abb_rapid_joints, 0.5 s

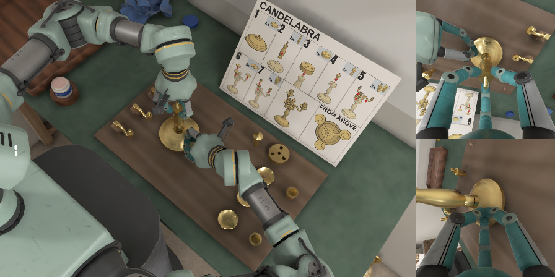R joints 53 37 -77 112 -127 46 -20, 449 21 46, 18 76 -62, -14 -61 -78, 0, tips 0 -9 147, 6 0 147, -6 0 147. L joints 79 23 -74 106 -145 131 169, 457 68 155, 0 0 -100, -72 70 0, 23, tips 0 20 146, 16 -9 146, -18 -11 146. Torso joints 363. Base. Camera 73 -321 1011, 38 28 -88, 64 -77 3
T_ROB_R: MoveAbsJ [53.1,37.1,-77.4,112.3,-127.0,46.3,-19.8], vmax, fine, tool0;
T_ROB_R: g_MoveTo 0.0;
T_ROB_R: Set_thumb [0.0,-9.2,147.2];
T_ROB_R: Set_index [5.6,0.4,146.9];
T_ROB_R: Set_middle [-5.8,0.4,146.9];
T_ROB_L: MoveAbsJ [78.9,22.7,-73.7,106.4,-144.6,131.4,169.3], vmax, fine, tool0;
T_ROB_L: g_MoveTo 23.3;
T_ROB_L: Set_thumb [0.0,19.6,146.4];
T_ROB_L: Set_index [16.1,-9.3,145.8];
T_ROB_L: Set_middle [-17.9,-10.5,146.4];
Set_torso [362.9];
Set_base [0.0,0.0,0.0];

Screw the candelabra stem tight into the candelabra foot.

T_ROB_R: MoveAbsJ [52.9,37.0,-77.6,112.0,-127.2,46.5,-19.8], vmax, fine, tool0;
T_ROB_R: g_MoveTo 0.3;
T_ROB_R: Set_thumb [0.0,2.5,141.0];
T_ROB_R: Set_index [-9.7,-5.7,137.9];
T_ROB_R: Set_middle [9.7,-4.9,138.1];
T_ROB_L: MoveAbsJ [85.4,23.6,-82.4,106.3,-133.3,119.7,123.6], vmax, fine, tool0;
T_ROB_L: g_MoveTo 8.3;
T_ROB_L: Set_thumb [0.0,13.6,143.8];
T_ROB_L: Set_index [11.5,-6.5,143.4];
T_ROB_L: Set_middle [-10.0,-5.1,142.1];
Set_base [-0.1,0.1,0.0];
